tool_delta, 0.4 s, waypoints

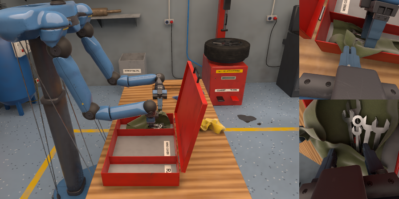R -20 774 1222, 1 79 62, -2 62 -79, 59. L 38 726 1295, -3 62 -79, -100 0 3, 2. Base. Camera 834, -2 45 89, 100 4 0

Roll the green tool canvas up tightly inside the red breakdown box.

R500509500500500500488 L500500500500500500498 B500500500
